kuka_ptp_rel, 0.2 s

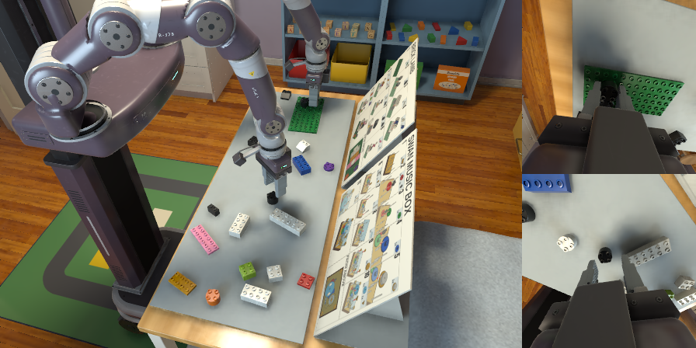R joints -26 58 22 85 0 14 -22, 424 -12 79, 1 0 -100, 74 -67 0, 45. L joints 33 72 18 63 -1 28 -32, 448 445 46, -1 0 -100, 2 -100 0, 30. Torso joints 811. Base. Camera 640 -741 873, -23 67 -70, 96 27 -6

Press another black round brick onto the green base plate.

L: PTP_REL {A1 0.01, A2 0.22, A3 -0.02, A4 -0.16, A5 0.00, A6 -0.04, A7 -0.01}
L: GRIP(1.3)
